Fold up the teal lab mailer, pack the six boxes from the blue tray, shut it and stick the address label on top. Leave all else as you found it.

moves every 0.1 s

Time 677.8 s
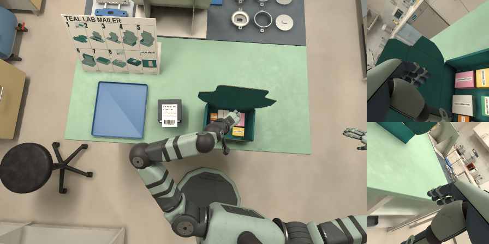C580 R700747273488598512432483571081t512490603i518588605m503590606r489590602e676692198 L551725290506599509420510441063t513499605i518423606m503423606r489422603e465688254

hold
hold
hold
hold
hold
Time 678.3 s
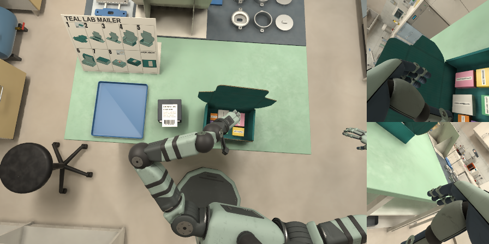C580 R700746273488599512432483571081t512490603i518588605m503590606r489590602e676692198 L550725290506599508420510441063t513499605i518423606m503423606r489422603e465688254

hold
hold
hold
hold
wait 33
R486497500503497500500t500507502i500499501m500498500r500499500 L499486501501496499500t500499500m500501500
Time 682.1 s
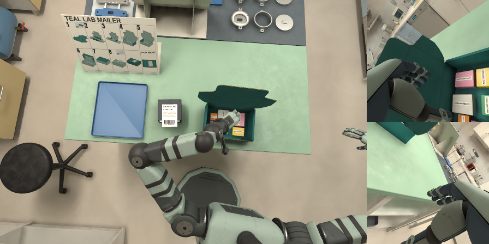C580 R700746273488598512431483571081t512490603i518588605m503590605r489590602e676692198 L550725290506599508420510440063t513499605i518423606m503423606r489422603e465688254

R472496503507492499500t500510502i500495501m500495500r500495500 L500471505502492498500t500496500i500504500m500505500r500504500e507479494
R456497509515483498500t500513501i500492501m500492500r500492500 L503460514504488496500t500492500i500507500m500508500r500507500e512469491
R444498516523475498500t500512500i500490500m500490500r500490500 L504456524505485495500t500490500i500510500m500510500r500510500e518467492
R440498521527470499500t500510500i500490500m500489500r500490500 L505458534504482495500t500489500i500511500m500511500r500510500e524468494
R439497523528469498500t500510500i500490500m500489500r500490500 L504462541502479496500t500490500i500511500m500511500r500511500e531470496
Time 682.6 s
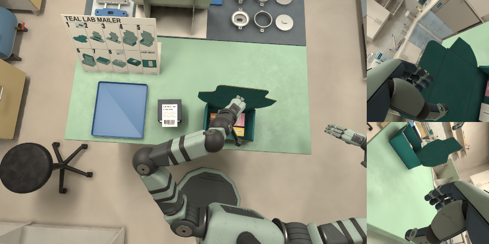C580 R674745282481590539410468530055t512507605i517574606m503576605r489577602e676690197 L553704302510598516439519423038t513487605i518435606m503436606r489434603e471674250

R440495522527469498500t500506500i500490500m500489500r500489500 L503469546501477497500t500490500i500505500m500506500e539472497
R439492522527469499500t500506500i500499500m500499500r500494500 L501477547501476497500t499497500i500505500m500505500r500506499e543477499
R440489521527470500500t501519497i500492499m500496499r500495500 L499491541501481498500t499497500i500504500r500504499
R441488521527470500500t500501500i500498500m500497500r500499500 L498505531500488499500t500498499i500503499m500502499r500503500
R441487522527471501500t500503500i500496500m500496500r500498500 L497509517t501492499i500505499m500503499
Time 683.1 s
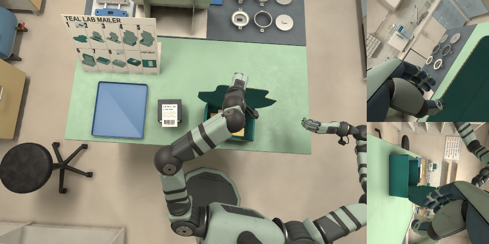C580 R644740296454565560411472463034t513520604i517565605m504568605r489568603e672698211 L554699323507598519467520408024t513479604i518443605m504443605r489443602e489666250

R440486523526472501500t500491501i500501500m500497500 L497504505501498500500t500499500i500501500m500501500
R441486523526472501500 Lt500497500i500502500m500501500
R443486522525474501500 Lt500502500i500499500m500499500
R452492520517483501500t500498500 Lt500501500
R461496517508493501500
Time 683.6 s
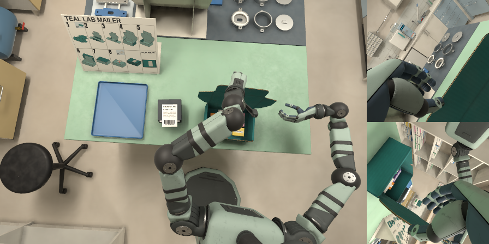C580 R615734309429542557435493424040t513513605i517566605m504566605r489567603e658710232 L553699324507598520468521408021t513478604i518444605m504443605r489443602e490666251

R478499509
R492499502
hold
hold
L499507500
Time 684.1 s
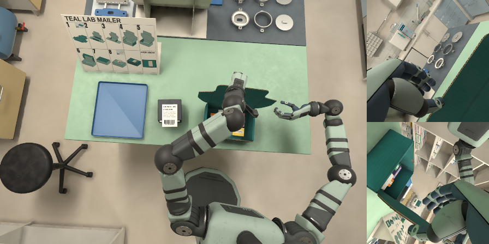C580 R612734310429541557435493424040t513513605i517566605m504566605r489567603e655711235 L553699323507598520468521408022t513478604i518444605m504443605r489443602e490666251

L499515500
L499522500
L499526499
L499528499
L499528499
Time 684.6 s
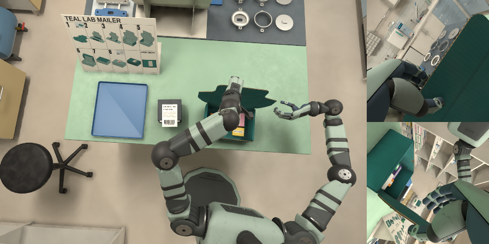C580 R612734311429541557435493424040t513513605i517566605m504566605r489567603e655711235 L553710324507598520468521408022t513478604i518444605m504443605r489443602e487670253

L499525500
L499521500501500499500e495514508
L499514498507500497500
L499508496514500495500
L500503493520500493500
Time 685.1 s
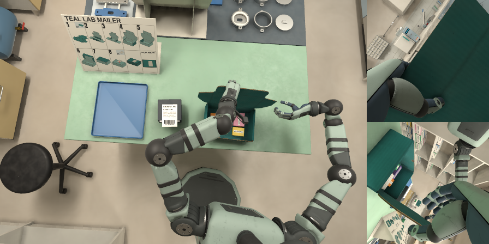C580 R612734311429541557435493424040t513513605i517566605m504566605r489567603e655711235 L554720324511594533469535411022t513478604i518444605m504443605r489443602e481676255

L500501491524500492500
L501500489526500491500
L501500490525500491500t500499500
L501501491521500493500e484521503
L500502492517500495500i499500501
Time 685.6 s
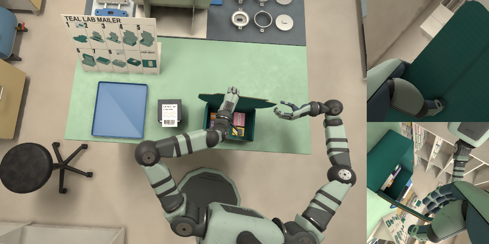C580 R612734310429541557435493424040t513513605i517566605m504566605r489567603e655711235 L554719320523571567477571433026t511481605i518443605m504443605r489443602e471684255

L501502492515501495500t501496500e492510500
L503503493514501495500t502495500e501496498
L503503494512500496500e513483499
L504503494510500497500t502494499i500503499
R500500499 L504504495509501497500t502495499
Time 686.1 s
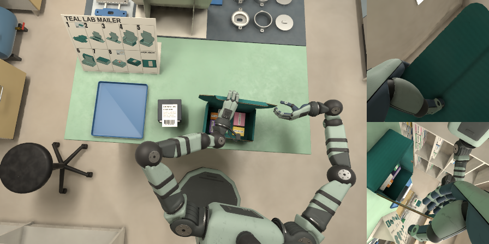C580 R612734310429541557435493424040t513513605i517566605m504566605r489567603e655711235 L555720317529554579483584449023t512478605i517443606m504443605r489443602e472681254

L500501498509500498500t502495499
L498498501
Li501501499
Li501501500
hold
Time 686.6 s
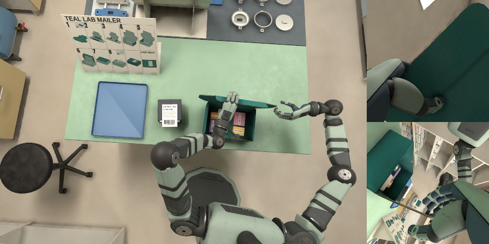C580 R612734311429541557435493424040t513513605i517566605m504566605r489567603e655711235 L555720317529549582484587453022t514478605i518443605m504443605r489443602e486670253

Le509496500
Lt500497499e516488495
Le522483491
Le524482490
Le523484490
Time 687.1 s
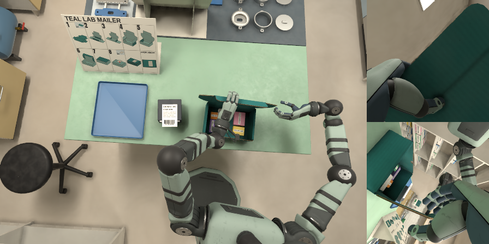C580 R612734310429541557435493424040t513513605i517566605m504566605r489567603e655711235 L555719317529549582484587454023t513478604i518443605m504443605r489443602e492664250

L500500500t499496500e521487491
Le520490492
Le519491493
Lt499500499i499498500m500497500r500497500e517494495
L500502499500500500500t499504499i499494500m500494500r500494500e510498498
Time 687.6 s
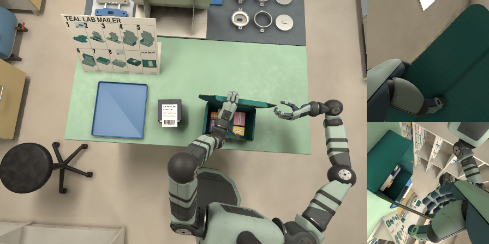C580 R612734310429541557435493424040t513513605i517566605m504566605r489567603e655711235 L555719317529549582484587454024t513478604i518442605m503441605r489441602e500658245

L500504497499500501500t499509499i499489499m500491500r500491500e503501501
L500506495t499514500i500486499m500490500r500489500e499503504
L500508494t500514500i500485499m500489500r500489500e502504505
L500510494t500513500i500484499m500489500r500490500e511504505
L501512495501500500500t501511500i500485498m500489500r501487499e520503504
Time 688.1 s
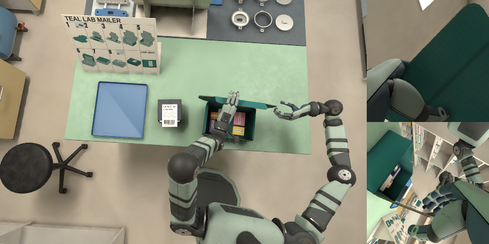C580 R612734310429541557435493424040t513513605i517566605m504566605r489567603e655711235 L554721315529550582484587453058t512495604i517421604m503427605r489427603e501659245

L501513495503500499500t500511500i500486498m500489500r501486498
L501514496504500499500t500511500i500490499m500489500r501483498
L500515497505499498500t500509499i501492497m500490500r500484498
L500515498507499498500i501497498m500494500r500489498
L500514499508500498500i501500499
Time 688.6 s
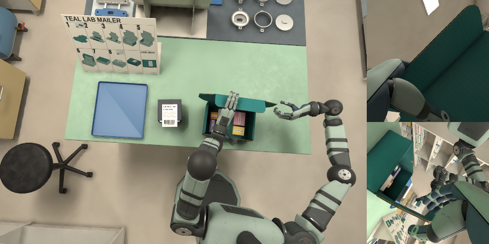C580 R612734311429541557435493424040t513513605i517566605m504566605r489567603e655711235 L555727313530541586486591461081t512510603i518405602m503411606r490402600e515661247

L501513499508500498500i500501500r500499500
L501512500508500497500i500501500r499501501
L500511501508500497500i500501500r499503502
L500510502507500498500
L500505502502499499500i500499499r500503501
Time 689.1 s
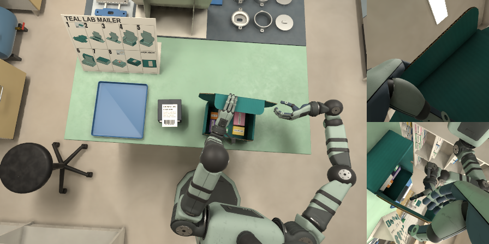C580 R612734311429541557435493424040t513513605i517566605m504566605r489567603e655711235 L555732314532530590490596472081t512510603i517410604m503410606r489404601e525670252

L499496502491499503500i501499499r500503501
L498488502482499506500r500506501
L498485501479500507500i501500500
L499487500481501507500e413495499
L499488500483501506500i500498499e411518506
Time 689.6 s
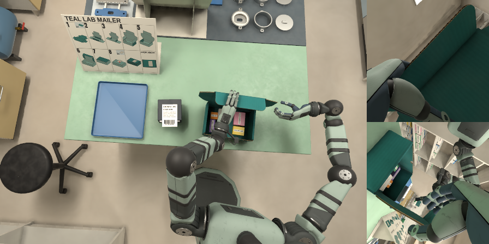C580 R612734310429541557435493424040t513513605i517566605m504566605r489567603e655711235 L555728314527558577481582446081t512510603i518412605m503410605r489410602e499662249

L497489501484501506500e432526506
L496488501484500506500e463514499
L494480489489500504500e484495489
L492470476495499502500i500496498e490482479
L489464468i500497499
